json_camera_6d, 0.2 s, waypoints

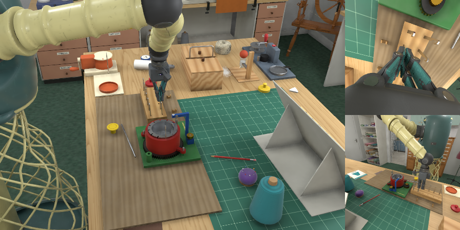R -56 -85 1510, -1 81 58, -98 12 -18, 2. Base. Camera 919, 0 -81 -58
{"arm": {"position": [-0.056, -0.085, 1.510], "rotation": [0.216, 0.569, -0.793, -0.976, 0.119, -0.181], "gripper": 0.002}, "base": [0.000, 0.000, 0.000]}

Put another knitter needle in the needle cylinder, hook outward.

{"arm": {"position": [-0.056, -0.112, 1.492], "rotation": [0.216, 0.569, -0.793, -0.976, 0.120, -0.180], "gripper": 0.000}, "base": [0.000, 0.000, 0.000]}
